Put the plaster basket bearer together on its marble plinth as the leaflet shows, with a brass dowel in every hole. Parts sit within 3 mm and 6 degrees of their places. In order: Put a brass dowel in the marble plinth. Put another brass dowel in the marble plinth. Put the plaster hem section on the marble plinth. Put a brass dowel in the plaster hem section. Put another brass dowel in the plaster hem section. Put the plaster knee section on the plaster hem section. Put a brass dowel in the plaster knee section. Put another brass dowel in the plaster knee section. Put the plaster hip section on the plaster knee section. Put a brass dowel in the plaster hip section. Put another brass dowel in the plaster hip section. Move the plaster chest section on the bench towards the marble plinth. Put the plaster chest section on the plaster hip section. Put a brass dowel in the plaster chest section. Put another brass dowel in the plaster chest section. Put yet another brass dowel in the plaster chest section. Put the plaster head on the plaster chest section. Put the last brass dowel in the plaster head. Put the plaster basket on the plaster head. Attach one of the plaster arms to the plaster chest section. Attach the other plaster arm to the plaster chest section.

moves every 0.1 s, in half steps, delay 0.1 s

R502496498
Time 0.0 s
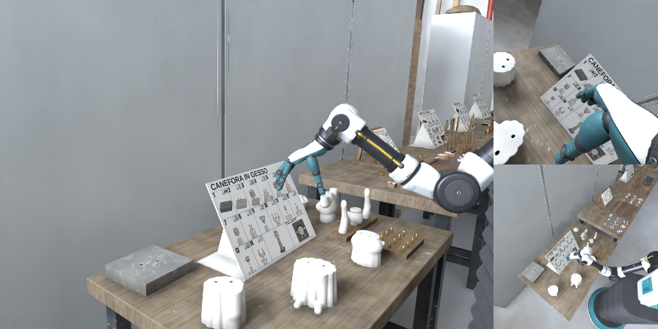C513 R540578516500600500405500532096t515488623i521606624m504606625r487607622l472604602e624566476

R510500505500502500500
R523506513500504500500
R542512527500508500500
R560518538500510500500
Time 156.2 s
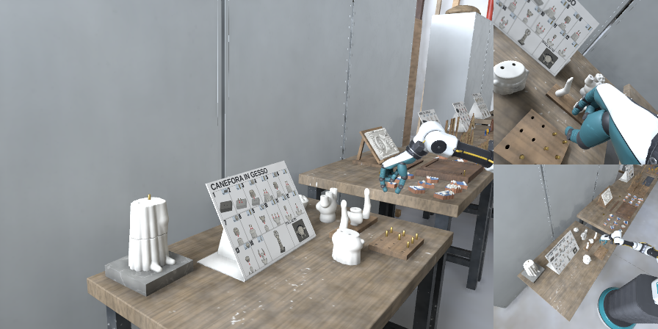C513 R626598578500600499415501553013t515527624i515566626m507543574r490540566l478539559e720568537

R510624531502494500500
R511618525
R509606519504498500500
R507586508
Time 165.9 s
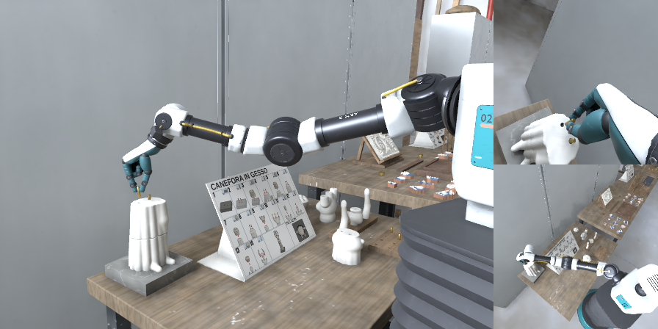C513 R426581520500600500400500507000t515536624i516554626m507545563r490543556l478542551e527541495

R506496496
hold
Rt500510497i502489496
hold
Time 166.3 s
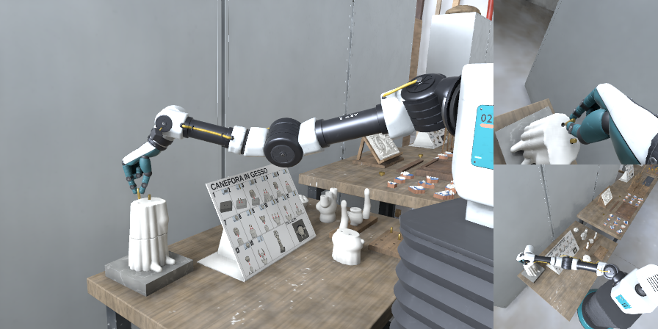C513 R426581520500600500400500507000t515536624i516554626m507545563r490543556l478542551e527542495

hold
R508496496
hold
hold
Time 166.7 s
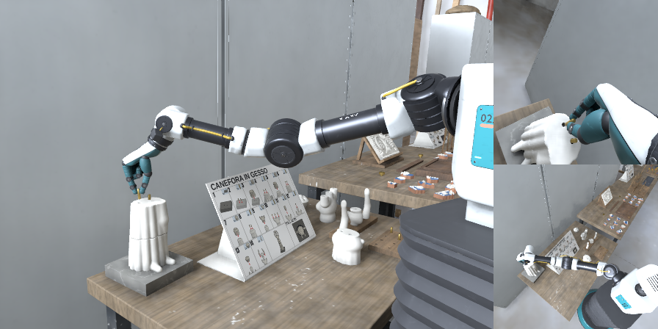C513 R426581519500600500400500507000t515536624i517553626m507545563r490543556l478542551e527542495

hold
R506496498500500502500
R506498500498500506500
R506500500495500510500
R506502500495500510500
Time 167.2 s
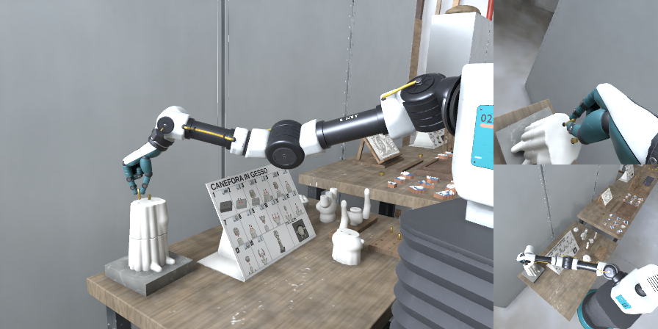C513 R427581519499600500400499507000t515536624i517553626m507545563r490543556l478542551e528544497

R506504498498500508500
R506504498
R506506498
R504508498
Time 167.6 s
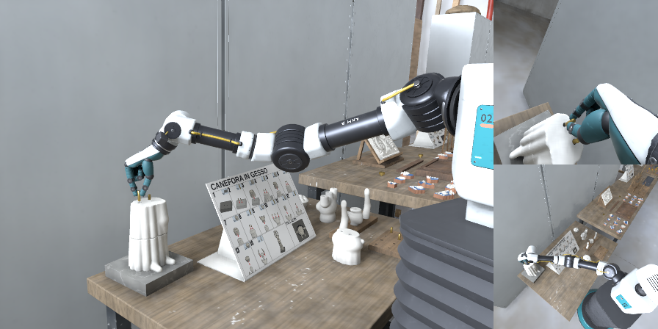C513 R427583520493600498400494507000t515536624i517553626m507545563r490543556l478542551e532547501

R504508498
R504508498
R506508498t502510497
R506508498
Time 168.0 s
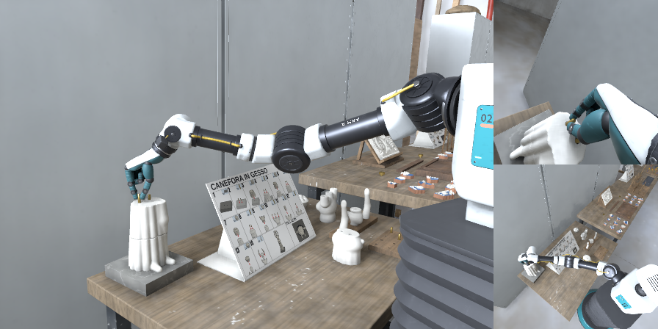C513 R427585520493600497400493507000t514536624i517553626m507545563r490543556l478542551e532547500

R506506498
R504506498
R504496498
hold
